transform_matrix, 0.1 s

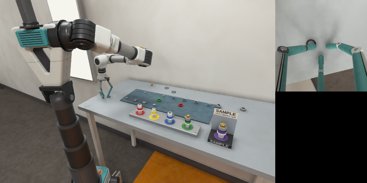R 408 -63 16, -1 6 -100, -35 93 6, 29, tips 0 -21 200, 18 11 199, -18 10 199. Base. Camera -648 -550 561, 89 18 -42, 16 -98 -8
matrix: -0.936 -0.352 -0.015 0.408 -0.352 0.934 0.062 -0.063 -0.008 0.063 -0.998 0.016; gripper: 0.029; thumb: 0.000 -0.021 0.200; index: 0.018 0.011 0.199; middle: -0.018 0.010 0.199
base: 0.000 0.000 0.000

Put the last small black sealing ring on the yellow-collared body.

matrix: -0.936 -0.352 -0.024 0.369 -0.353 0.933 0.067 -0.037 -0.001 0.071 -0.997 0.013; gripper: 0.027; thumb: 0.000 -0.019 0.200
